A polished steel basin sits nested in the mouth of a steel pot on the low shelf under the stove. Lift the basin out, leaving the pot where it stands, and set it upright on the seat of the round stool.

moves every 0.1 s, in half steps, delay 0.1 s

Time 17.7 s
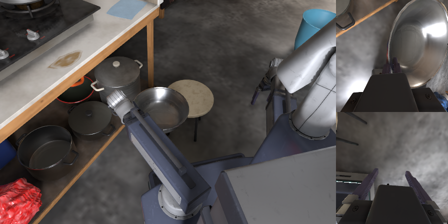C551 R629743469500600500597500524080e623680445 L478737430532591527580459544007e472680392

L553494547502514499500
L549494553501512497500
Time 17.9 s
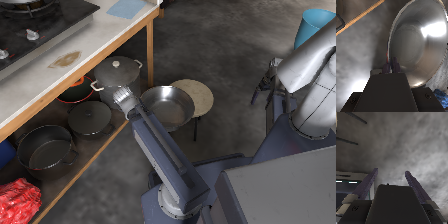C551 R629743469500600500597500524080e623680445 L484737434533591525582459539007e476680396

L548494559501510497500
L545494562
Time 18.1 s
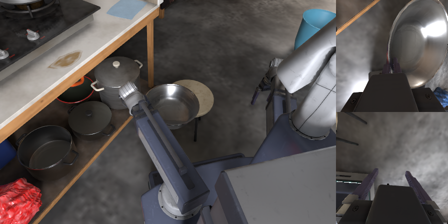C551 R629743469500600500597500524080e623680445 L489737440534591524584459536007e479680401

L544494565501504497500
L544494565
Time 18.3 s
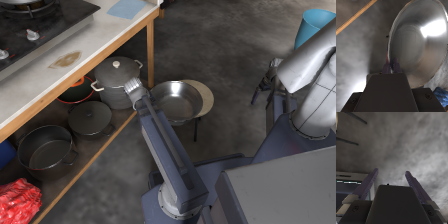C551 R629743469500600500597500524080e623680445 L494737446534591523584459535007e482680407

L543494568
L542494566
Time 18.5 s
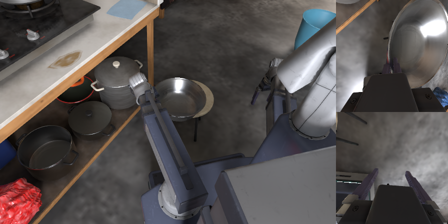C551 R629743469500600500597500524080e623680445 L498737453535591523585459534007e484680414

L541494564
L539494559
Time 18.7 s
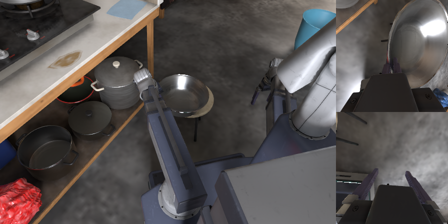C551 R629743469500600500597500524080e623680445 L502737460535591523585459534007e487680420

L537494555
L532494551
